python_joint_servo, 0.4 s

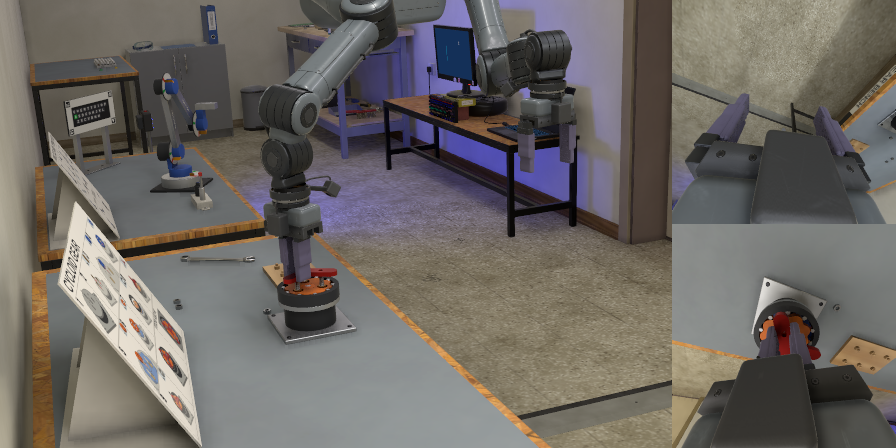R joints 73 0 110 69 66 -9 -85, 448 -516 959, 0 0 -100, -96 -26 0, 19. L joints 30 -12 -28 76 15 -109 16, 539 -4 1080, 0 0 -100, 0 -100 0, 94. Torso joints 633. Base. Camera 1768 -1245 1488, -82 50 -28, 54 84 -7
right.servo_j([1.270, -0.002, 1.917, 1.206, 1.147, -0.166, -1.489])
right.gripper.move(0.019)
left.servo_j([0.529, -0.210, -0.496, 1.325, 0.260, -1.895, 0.282])
left.gripper.move(0.094)
torso.move(0.633)
base.move(0.000, 0.000, 0.000)

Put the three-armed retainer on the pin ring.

right.servo_j([1.243, 0.010, 1.930, 1.164, 1.121, -0.166, -1.462])
right.gripper.move(0.000)
